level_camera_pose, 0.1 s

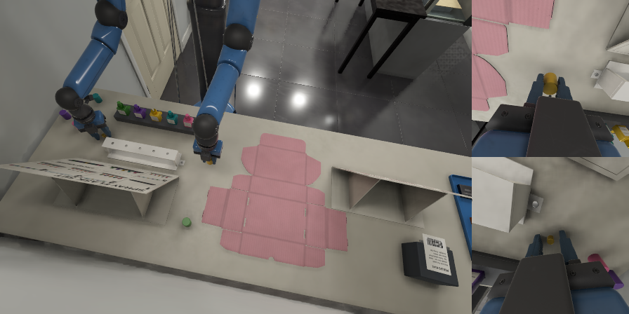R -517 813 488, 0 100 0, -94 0 -34, 35. L -57 764 362, 1 100 0, -98 1 18, 28. Base. Camera 827, 5 90 44, 100 -6 0
R371703372500600500406500466035 L486691341501600500402501518028 B500500500

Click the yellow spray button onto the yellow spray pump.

R371703372500600500406500466007 L486691341501600500402501518019
